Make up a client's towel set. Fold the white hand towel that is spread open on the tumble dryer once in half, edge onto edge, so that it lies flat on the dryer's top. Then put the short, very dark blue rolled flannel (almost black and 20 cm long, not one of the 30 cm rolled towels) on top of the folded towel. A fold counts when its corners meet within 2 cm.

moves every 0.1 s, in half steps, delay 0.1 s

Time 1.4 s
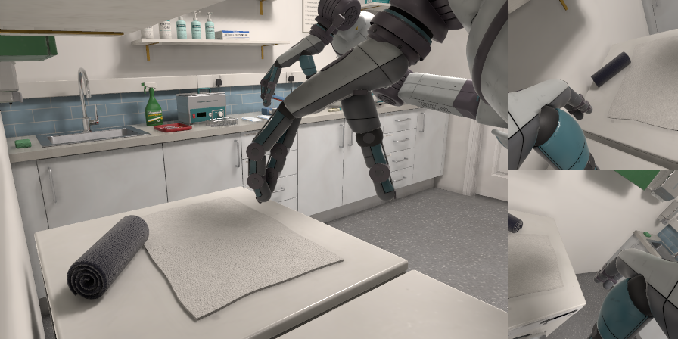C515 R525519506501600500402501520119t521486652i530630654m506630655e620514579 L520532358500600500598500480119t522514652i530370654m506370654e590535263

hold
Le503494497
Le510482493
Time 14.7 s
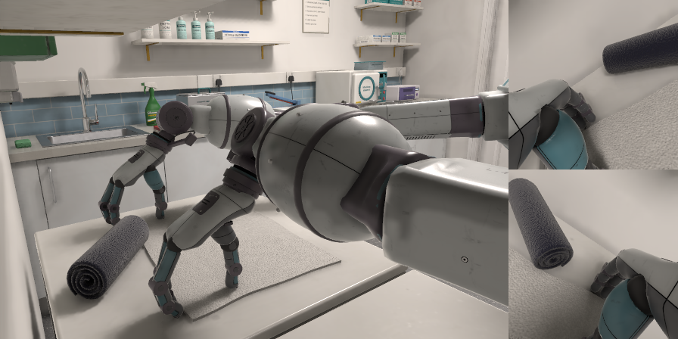C515 R429581458500600500416500446076t521509653i530606655m506605654e556538506 L476579380501600501584499554078t521492653i530394655m506395654e555527293

Rt500510500i500489500m500489500 Lt500488500i500511500m500512500
R497510501t500510500i500489500m500489500 Lt501488500i500511500m500511500
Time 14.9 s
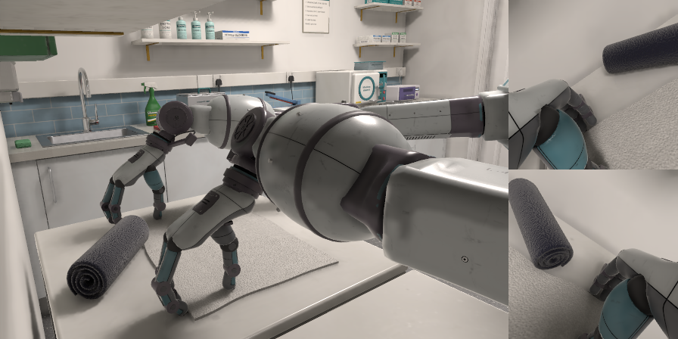C515 R429581458500600500416500446064t521515653i530599655m506598655e556538506 L476579380501600501584499554065t521487653i530401655m506402654e555527293

Rt500510500i500489500m500489500 Lt501489500i500511500m500511500
Rt500510500i500488500m500489500 L498510499t501489500i500512500m500511500
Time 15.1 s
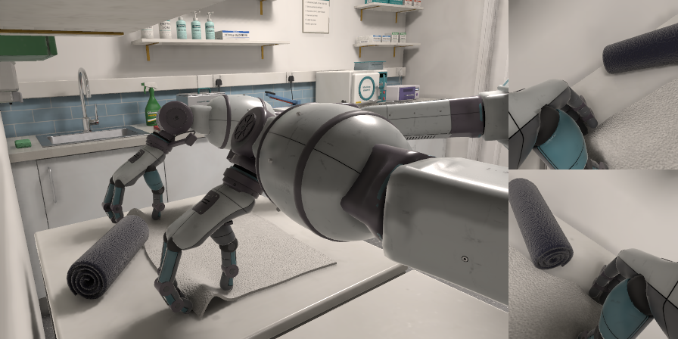C515 R429581458500600500416500446053t521518653i530592655m506591655e556538506 L476579380501600501584499554053t521482653i530408655m506409654e555527293

Rt500510500i500488500m500489500 Lt500490500i500512500m500511500
R496512500t500511500i500488500m500489500 Lt500502500i500512500m500511500
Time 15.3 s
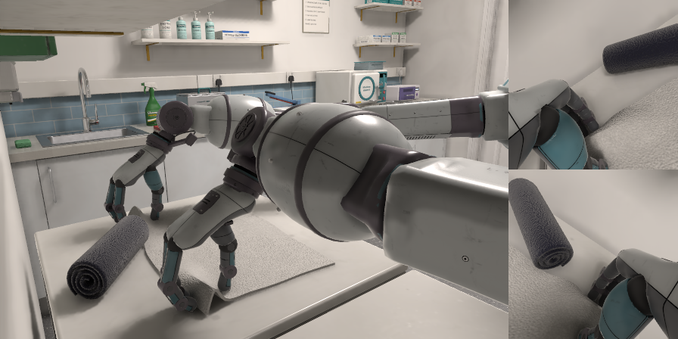C515 R429581458500600500416500446042t521522654i530585655m506585655e556538506 L477579380501600501584499554042t521478653i530415655m506416654e555527293

Rt500512500i500494500m500495500 Lt500495499i500504499m500501499
Rt500502500m500499500 Lt501483497i500509497m500504498
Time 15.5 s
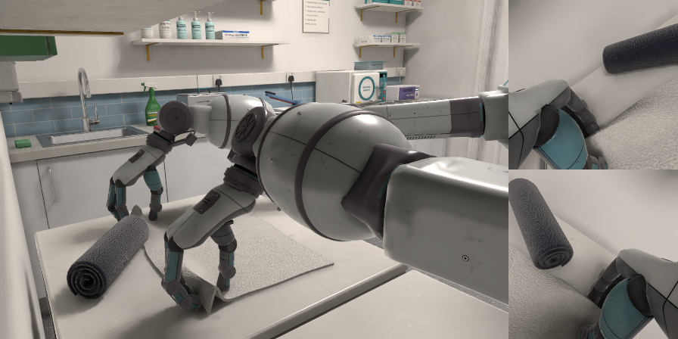C515 R429581458500600500416500446034t521525654i530580655m506579655e556538506 L477579380501600501584499554036t521477653i530420655m506421655e555527293

Rt501512498i500492498m500495499 Lt502472494i500514495m500506497
R497512501t502521494i500484495m500491497 Lt502472494i500515495m500508498
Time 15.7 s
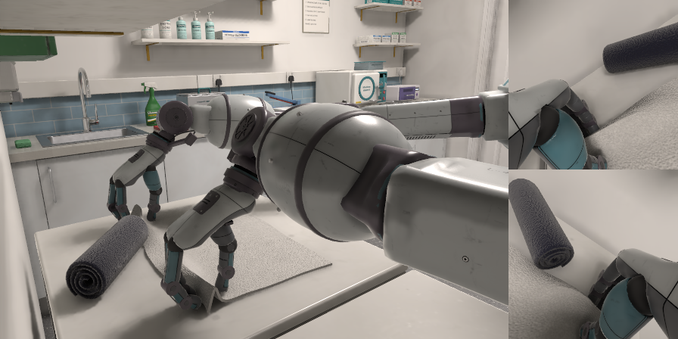C515 R429581458500600500416500446028t521529654i530577655m506578655e556538506 L476579380501600501584499554025t522470652i530426653m506423653e555527293

Rt503529491i499481493m500489496 Lt502481495i500511496m500507498
Rt502523493i499486495m500492497 Lt501487497i500509497m500506499
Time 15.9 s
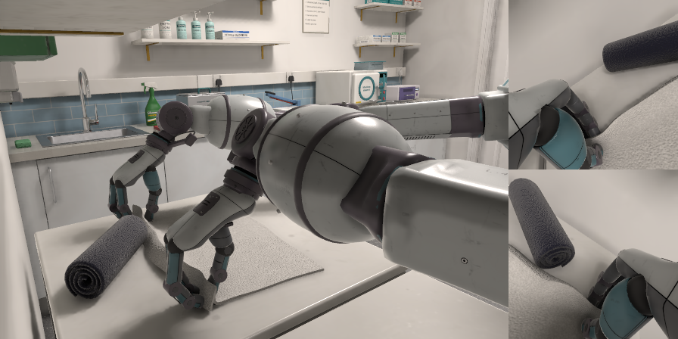C515 R429582458500600500416500446009t522540651i530567652m506571653e556538506 L476580380500600501584499554006t523456649i530432651m506428652e555527293

Rt502516495i500490496 Lt501487496i499510497m500505499
Rt502513496i500491497 Lt501486496i499511497m500505499
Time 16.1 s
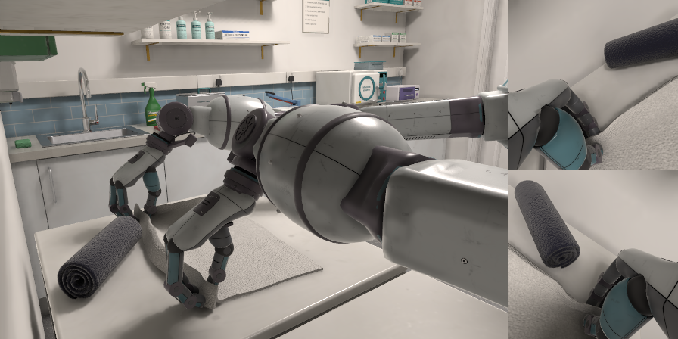C515 R428582458500600500416500446005t522543651i529567652m506570652e556538506 L476580380500600500584500554004t523456650i530432652m506430652e555527293

Rt501511497i500491497m501495499 Lt500487496i499512497m500506499
Rt501509498i500492498 Lt500489497i500510497
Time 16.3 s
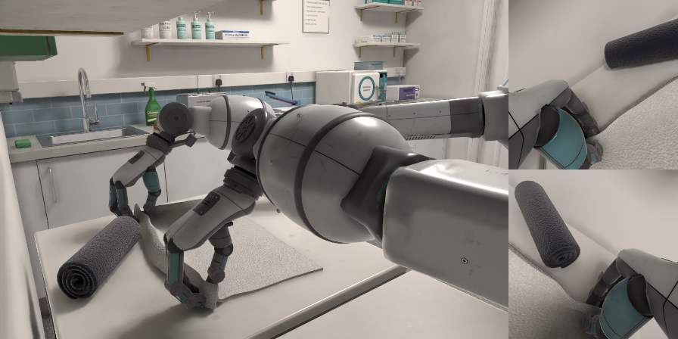C515 R428582458499600500416500446005t522543651i530567653m506570653e556538506 L476579380500600500584500554004t523455650i529432652m506431652e555527293

Rt501508498i500493498m500496499 Lt500490497i500510497m501505499
Ri500492498m500495499 Lt500488497i500510497m501505499
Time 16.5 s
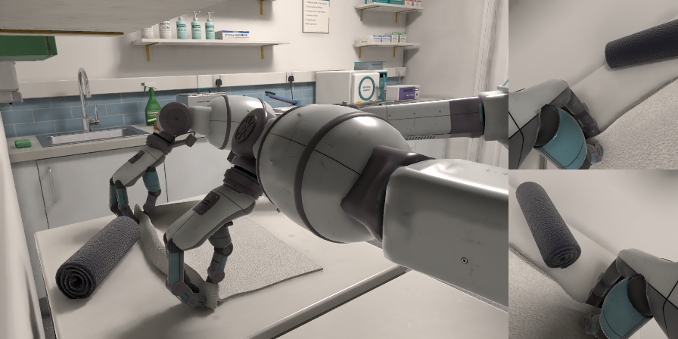C515 R428582458499600500416499446005t522542651i530567653m506569653e556538506 L476579380500600500584500554003t523456651i529433653m505432653e555527293

Rt500507499i500494499m500496500 Lt500491498i500508498m500504499
Rt500503500i500496500m500497500 Lt499495500i500506499m500502500
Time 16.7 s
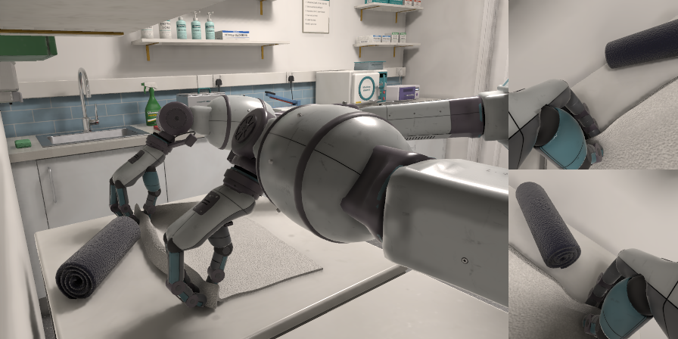C515 R428582458499600500416499446005t522542651i530566653m506568654e556538506 L476579380500600500584500554003t523457651i529433653m506433653e555527293

Rt500502500i500497500 Lt499498500i500504499
Rt500502500 Lt499499500i500503499m500502500
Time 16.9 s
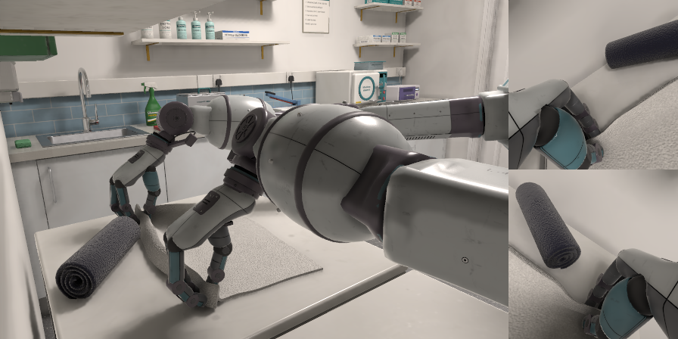C515 R428581458499600500416499446006t522541652i530566654m506568654e556538506 L476579380500600500584500554004t523457651i530433654m506433653e555527293

Rt500501500i500498499 Lt499500500i500503500
Ri500498500m500498500 Lt499501501i500502500m500501500
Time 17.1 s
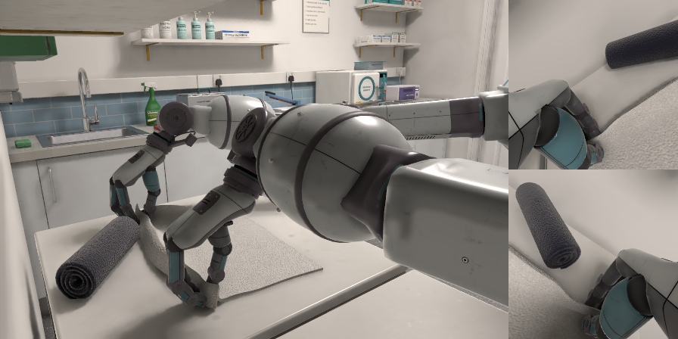C515 R428581458499600500416499446006t522540653i530566654m506568654e556538506 L476579380500600500584500554004t523458652i530433654m506433654e555527293

Rt500508498i500494498m500496499 Lt500494499i500506498m500503499
Rt501517495i499488495m501493497 Lt501484495i499513495m501506497
Rt502526491i499482492m501490495 Lt502476492i499518493m501509496
Lm501509496
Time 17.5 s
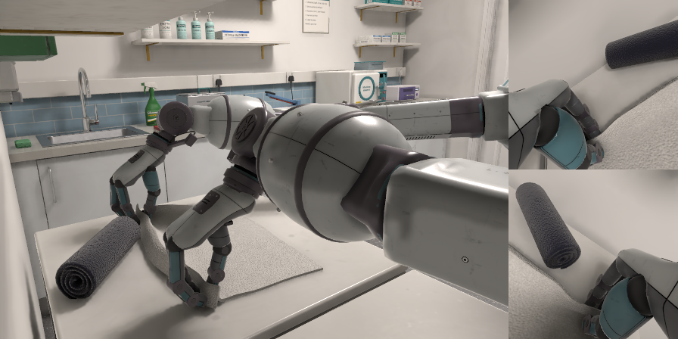C515 R428581458499600500416499446006t522540653i530566655m505567655e556538506 L476579380500600500584500554004t523458652i530433654m506433654e555527293

Lt502477492
R497510501 Lt502476491i500518492m500509496
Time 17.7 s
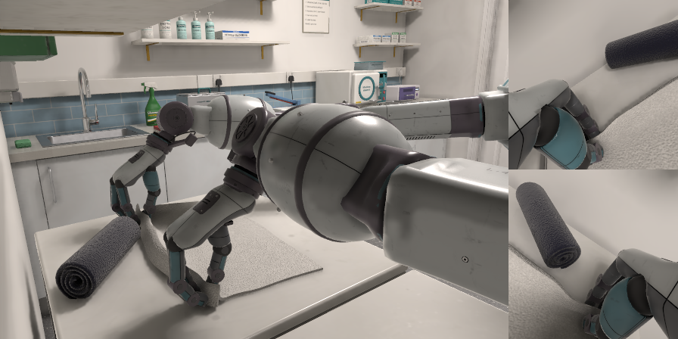C515 R428581458499600500416499446004t522541652i531565654m506567655e556538506 L476579380500600500584500554002t523456652i529434654m506435654e555527293

Rt502525491m501490495 Lm500510496
hold
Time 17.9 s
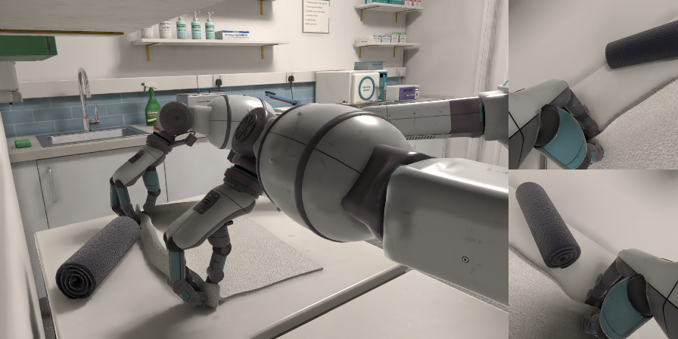C515 R428581458499600500416499446004t522542652i532565654m506567655e556538506 L476579380500600500584500554001t523456652i530434654m506435654e555527293

hold
Li497518492
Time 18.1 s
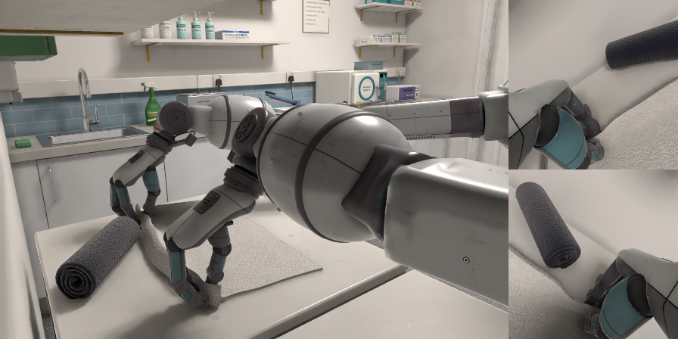C515 R428581458499600500416500446004t522542652i532565654m507567655e556538506 L476579379500600500584500554000t524456652i532435654m505437654e555527293

R506498507 L506500505t501476491
R517478515499500502500 L518480513
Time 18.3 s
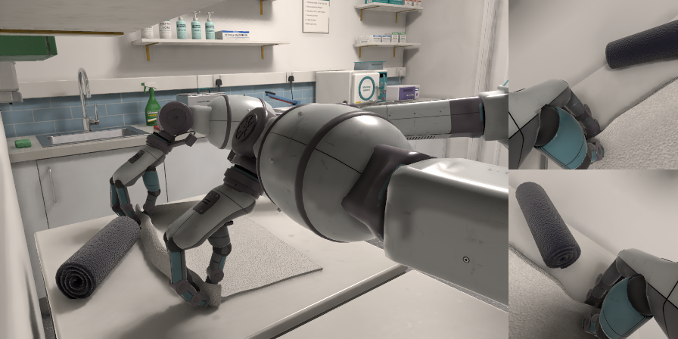C515 R429581458499600500416500446004t522542652i532565654m507567655e556538506 L476579380500600500584500554000t523456652i531435654m505437654e555527293

R528460524497500503500 L529462518i498519492
R535448525496500505500m500489495 L536448521
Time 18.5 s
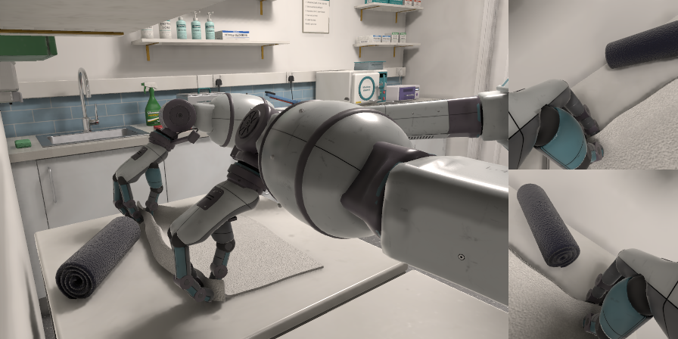C515 R430579460499600500416499446003t522542652i532565654m507567655e558538510 L478577381500600500584500554000t523456652i530435654m505437654e555527293

R537446524 L537448519t502475491
R536452523497498503500 L536454521m501508496e494476508
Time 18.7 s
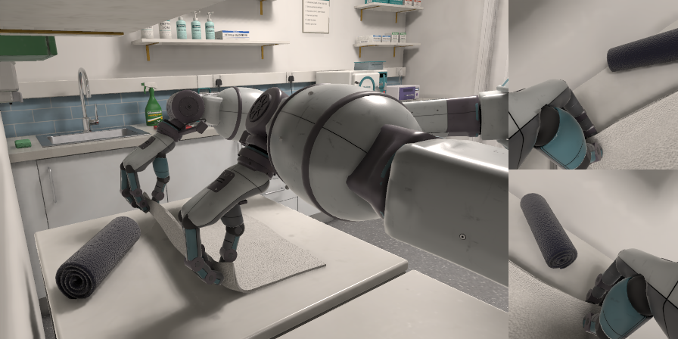C515 R434573463497600499416496446003t522542652i532565654m506567655e560538517 L483571383499600500584500554000t521456652i525435654m505438654e555525293

R536460528497498503500i497482493 L537462524i504520492e493476510
R541466535497500503500 L541466526e493482510
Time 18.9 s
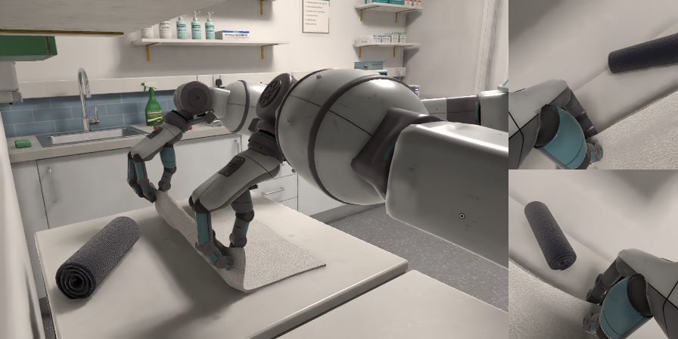C515 R438568465495600498416495446003t522542652i532565654m506567655e563537523 L487566386499600501584500554000t521456652i525434654m505438654e554523294

R548476535497500503500t502525491 L547476526m502508496e492488512
R552492535497500503500t503526491i499482492m500489495 L553492529t500474491i495519492e491486514
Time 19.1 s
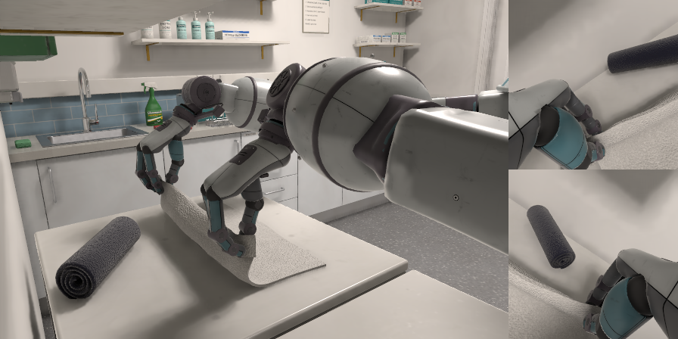C515 R441565468494600497416493446003t522542652i530564655m506566655e566537529 L490564388500600500584500554000t525456653i533436655m505439653e554521295

R550512534497500503500 L552514531m501506497e491480514
R546528534497500503500e546522559 L546528530e489476515
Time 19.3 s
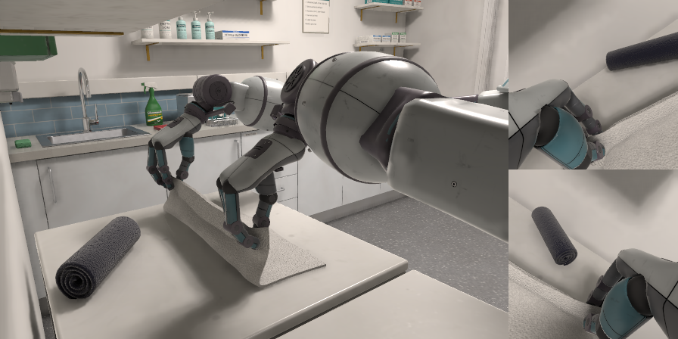C515 R447564471492600496416492446003t521542652i529564655m506566655e571538536 L496562391499600500584500554000t525456653i534436655m506440653e553519296

R539540534497500503500t503527491i500481492 L541538526t501474490i501522491m501507497e492474516
R536544528497500503500m502489495 L538544522i503523491e492488512
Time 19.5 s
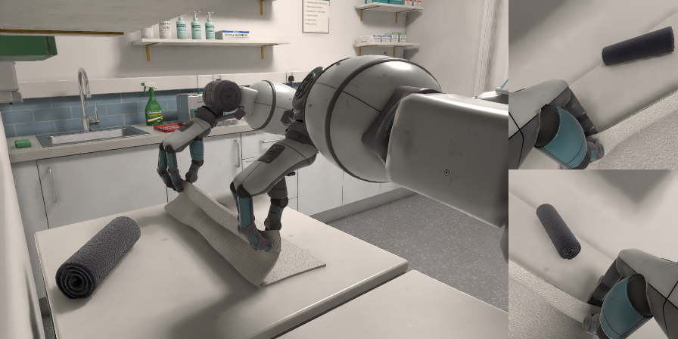C515 R453567475491599495416489446003t521542652i528564655m505566655e576541543 L502566395499600500584501554000t524455653i525433655m505441653e552517297

R530550521497500503500 L533548515e491506514
R523550517m502488494 L521548512e491516514
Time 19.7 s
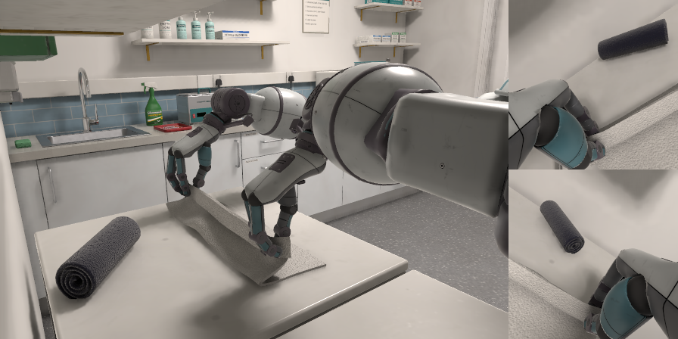C515 R456571477489599494416488447003t520542653i525564655m505566655e580544548 L505569397499600500584501554000t526456653i529434656m506441653e551515299

R512532512497498501500t504528490i503480492 L512534508m500506497
L508520502i498523491
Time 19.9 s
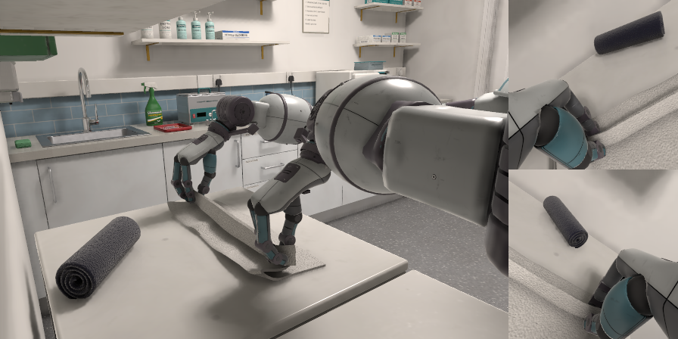C515 R459577479489599493416487447003t520542653i526564655m506566655e583547551 L508575399500600500584500554000t526456653i531434656m507442653e550517300

R501504503500500500500m500488494 Lm500506497
Ri493483492 Lt499472489
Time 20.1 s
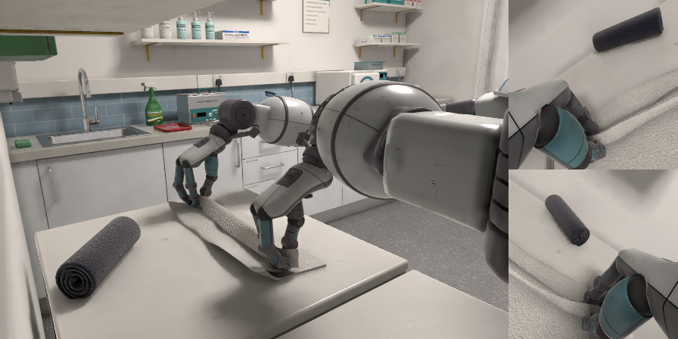C515 R459578480488599492417486446002t523541653i537561655m507566656e585548551 L508576399499600500584500554000t525456653i529435656m506443652e550518300

Ri491485493 Lt500471489i501523490
hold
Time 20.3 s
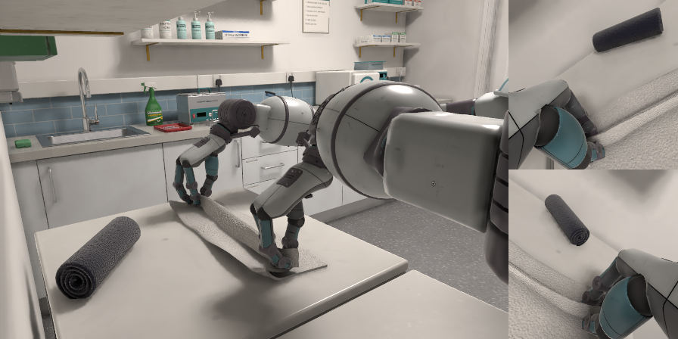C515 R459578480488599493417486447002t523541653i538560654m506566656e585548551 L508576399499600500584500554000t524457653i527435655m506444652e550518300

hold
Ri495482492
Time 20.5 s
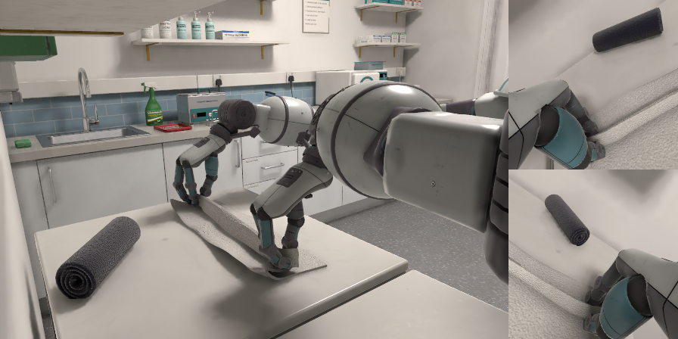C515 R459578480488599493417486447003t521541653i533562655m506566656e585548551 L508576399500600500584500554000t525457653i529435656m506443652e550518300

Rm501488494
Rt503529490
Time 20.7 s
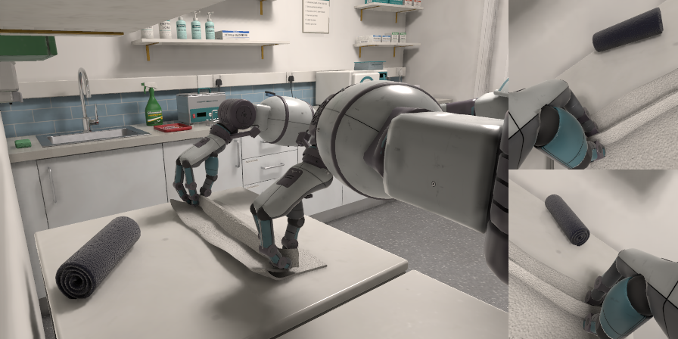C515 R459578480488599493417486446002t522541653i536562655m506566656e585548551 L508576399500600500584500554000t525457653i529435656m506443652e550518300

Ri492484493
Ri491485493
Li499523490
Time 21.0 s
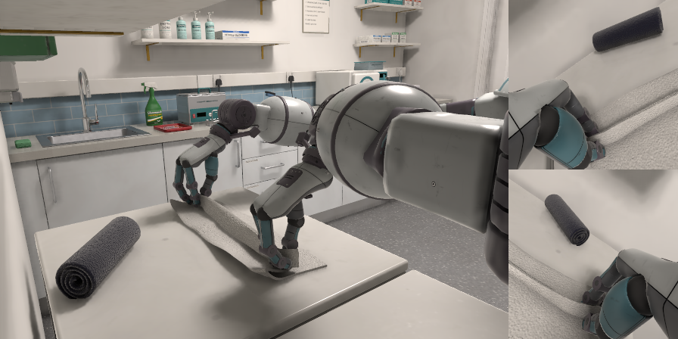C515 R459578480488599493417486447002t523541653i538560654m506566656e585548551 L508576399500600500584500554000t525457653i529435656m506443652e550518300

Rt501522493i492492496m501494496 Lt499480492i500514494m500498499
R501500503t501504498i499508500m500509499 L500500500t496497498i500496499m500484502
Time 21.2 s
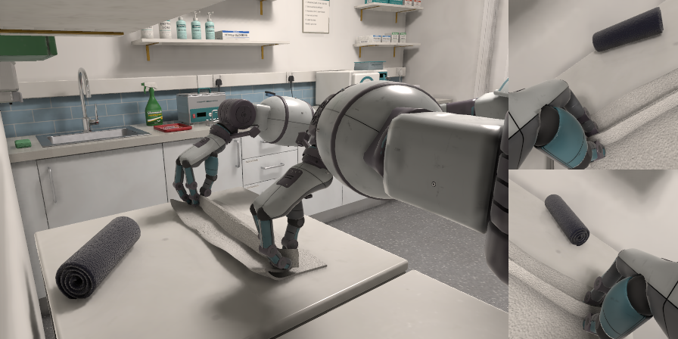C515 R459578480488599492417486447003t521541653i532563655m506566656e585548551 L508576399500600500584500554000t526457653i530435656m506443652e550518300

R502500505t501491500i499519501m500518499 L504498502t495512500i499483500m500476503
R504498506t501487500i500521499m500515499 L505498503499502497500t495515500i499481499m500473502
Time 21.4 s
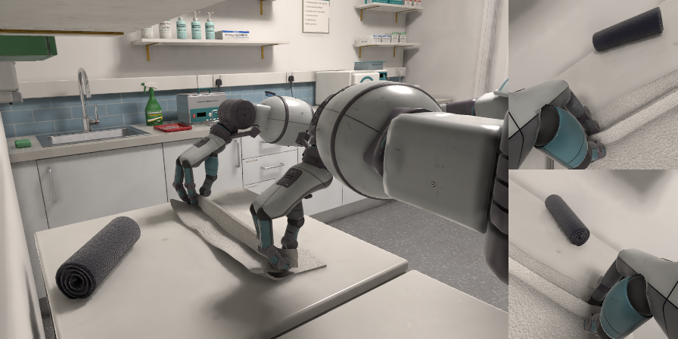C515 R459578480488599493417486446003t520542653i530564655m506566656e585548551 L508576399500600500584500554000t526456653i531434656m506442652e550518300

R508498506t500485501i499517499m500515500 L508498506502504496500t497517500i499482498
R515498507t500493500i500508499m500507500 L512498508502506496500t499507500i499491499m500492500
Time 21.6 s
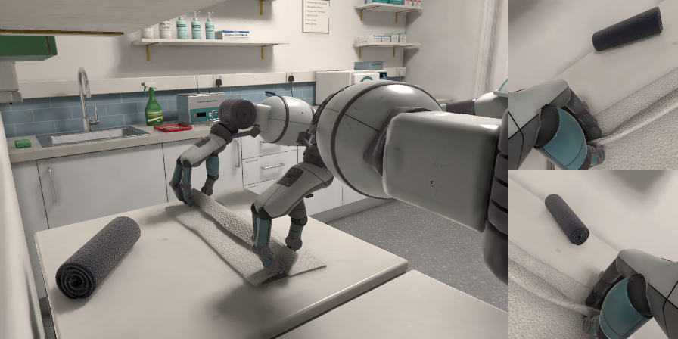C515 R460578480488599493417486446023t521536653i530579655m506580655e585548552 L509576399501600500585500553023t522464653i530421655m506421655e550518300

R517498510t500498500i500502500m500503500 L515498509503506495500t500501500i500498500m500499500
R519496511t500501500 L518496513503508495500
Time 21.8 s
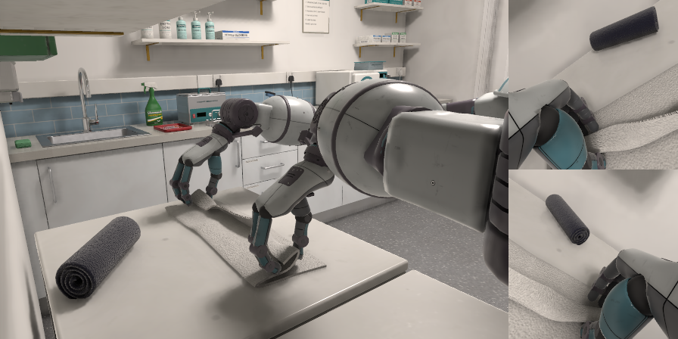C515 R461578481488599493417486446037t521529653i530586654m506587655e586548553 L510576400502600501586498552039t521472653i529413654m506413654e550518300

R520496514 L520498514503510493500
R522498515 L523498513503510493500
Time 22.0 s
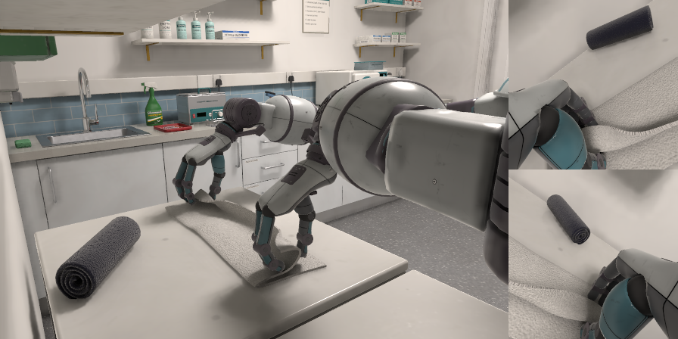C515 R463577482488599493417486446037t521529653i530586655m506587655e588548555 L512576401504600502587496549037t521471653i530413655m506414655e550518300

R523498513 L523496513503508493500
R522496515 L520494514503508493500
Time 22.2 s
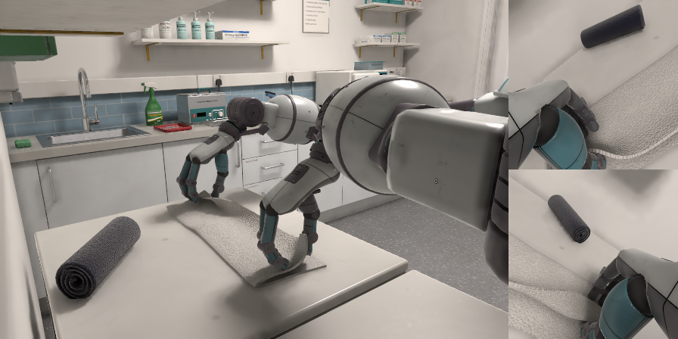C515 R466577484488599493417486446036t521530653i530586655m506587655e590548557 L515576403507600502589493546036t521471653i530414655m506414655e550518300

R520492514 L518492513503508493500
R519486511 L516486512503508495500
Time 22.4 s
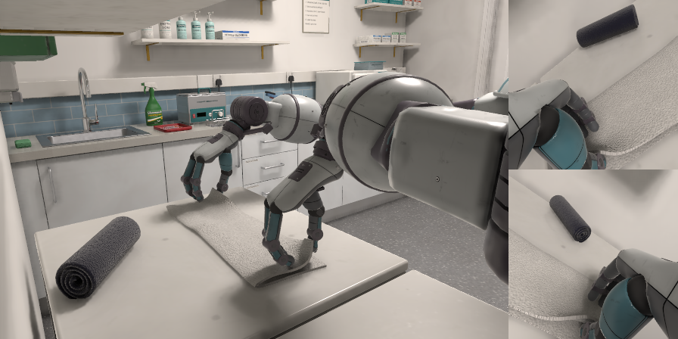C515 R468576485488599493417486446036t521530653i530586655m506587655e592548559 L517575404509600503590490543036t521470653i530414655m506414655e550518300

R514474509 L512472508502506496500e501480503
R510460507 L508458506502504496500e503472499
